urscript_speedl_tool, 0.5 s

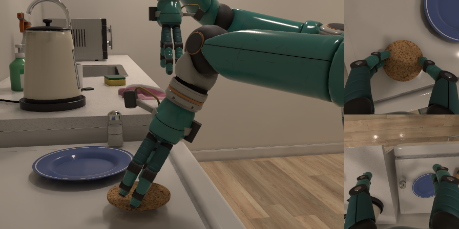R -8 91 938, 0 100 0, 18 0 -98, 126, tips 0 -75 146, 12 74 147, -12 74 147. L -53 243 579, -46 89 2, 17 6 98, 69, tips 0 47 145, 12 -32 146, -12 -46 147. Camera 286, 0 22 98, 100 0 0

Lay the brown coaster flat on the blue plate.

speedl(in_tool([0.000, 0.000, 0.000, 0.00, 0.00, 0.00]), a=5) # right
rq_move(0) # right
set_thumb([0.000, 0.000, 0.000]) # right
set_index([0.000, 0.000, 0.000]) # right
set_middle([0.000, 0.000, 0.000]) # right
speedl(in_tool([0.093, 0.073, -0.009, 0.00, 0.00, 0.00]), a=5) # left
rq_move(146) # left
set_thumb([0.000, 0.000, 0.000]) # left
set_index([0.000, 0.000, 0.000]) # left
set_middle([0.000, 0.000, 0.000]) # left
